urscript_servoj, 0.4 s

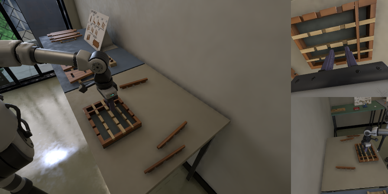R joints -97 102 94 132 84 79 147, 546 183 75, 0 0 -100, 2 100 0, 31. Torso joints 608. Base. Camera 391 -282 542, 46 59 -67, 78 -62 -1
servoj([-1.6887, 1.7803, 1.6351, 2.3089, 1.4592, 1.3826, 2.5593])
rq_move(183)
set_torso([0.608])
set_base([0.000, 0.000, 0.0000])

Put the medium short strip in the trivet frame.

servoj([-1.4473, 1.7930, 1.6319, 2.3016, 1.4461, 1.3806, 2.3026])
